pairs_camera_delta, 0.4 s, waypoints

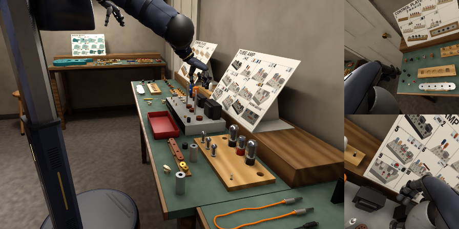R 129 -148 1048, 0 92 38, 100 -3 6, 38, tips 15 21 125, 23 74 125, 6 73 125, -10 40 66, -21 39 59. L -353 -556 1333, 0 92 38, -72 27 -64, 96, tips 15 12 123, 21 -106 124, 4 -106 125, -13 -107 122, -28 -104 102. Base. Camera 450, 0 -92 -38

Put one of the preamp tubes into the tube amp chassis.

R: position x=-2 y=+22 z=-102 rotation rx=-0.1 ry=-21.1 rz=-8.5 grip=-2 thumb thumb_x=+0 thumb_y=+3 thumb_z=-1 index index_x=+1 index_y=-1 index_z=+0 middle middle_x=+0 middle_y=-1 middle_z=+0 ring ring_x=+0 ring_y=+0 ring_z=+0 little little_x=+0 little_y=+0 little_z=-1 | L: position x=+0 y=+0 z=+1 | base forward=+0 left=+0 turn_left=+0.0
